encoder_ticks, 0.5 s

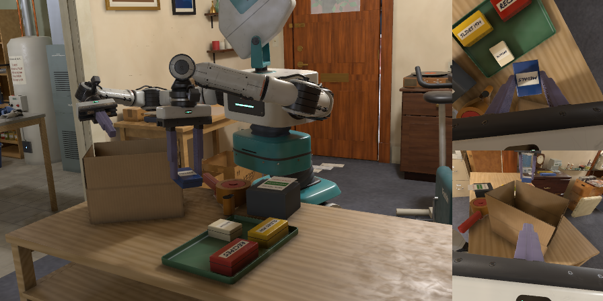R joints 82 50 -68 70 -40 78 -68, 559 -163 210, 5 91 -42, 100 -5 0, 0. L joints 104 41 -84 74 -89 106 119, 557 295 171, 8 6 -99, 99 -8 8, 54. Torso joints 309. Base. Camera 1144 1340 517, -55 -80 -24, -82 57 -6
2984,2617,1278,2843,1592,2933,1270,0,3231,2509,1095,2892,1031,3249,3404,54,309,0,0,2048

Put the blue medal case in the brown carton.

2985,2617,1278,2842,1592,2934,1270,0,3339,2388,1086,2909,1157,3226,3471,48,309,0,0,2048
